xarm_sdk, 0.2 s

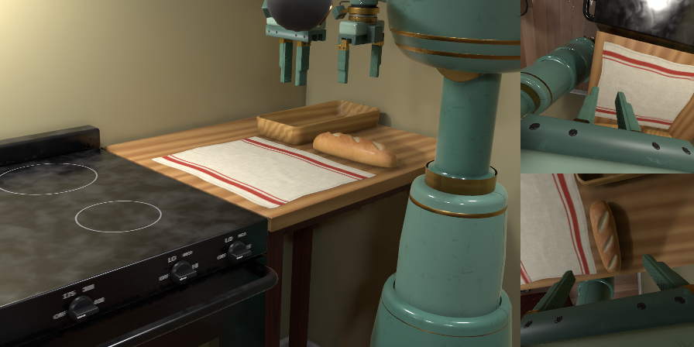R 337 -196 200, 0 0 -100, -10 -99 0, 110. L 296 124 240, 0 0 -100, 99 -17 0, 28. Base. Camera -438 1175 472, 58 -75 -31, -79 -62 2
right.set_servo_cartesian([337.4, -196.0, 199.8, 180.0, 0.1, -5.9])
right.set_gripper_position(850)
left.set_servo_cartesian([296.0, 123.7, 240.0, 179.8, -0.1, 80.2])
left.set_gripper_position(216)
base.move(0.0, 0.0, 0.0)

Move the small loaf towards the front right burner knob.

right.set_servo_cartesian([337.7, -196.0, 172.5, 180.0, 0.1, -6.0])
left.set_servo_cartesian([296.2, 123.8, 213.7, 179.8, 0.1, 80.2])
